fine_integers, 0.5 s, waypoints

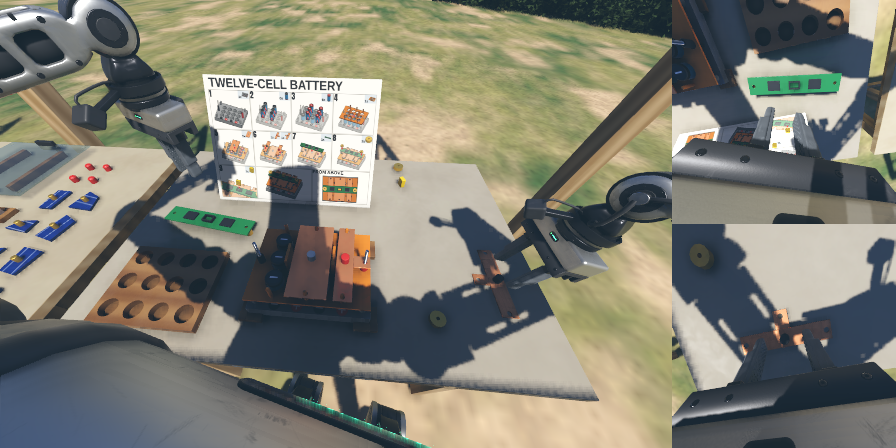R 414 -244 50, -6 27 -96, 98 21 0, 50. L 380 401 182, 0 0 -100, 22 98 0, 27. Base. Head 16 50. Camera 113 22 447, 61 18 -77, 28 -96 0
41395,-24420,5007,-18265,-22675,-2643,5024,38026,40083,18190,3464,31201,-47,2689,0,0,0,2878,8796

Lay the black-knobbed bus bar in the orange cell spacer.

41306,-24534,1954,-18274,-22673,-2667,5024,38016,40077,18151,3469,31206,-47,2689,-8,7,-2,2868,8777
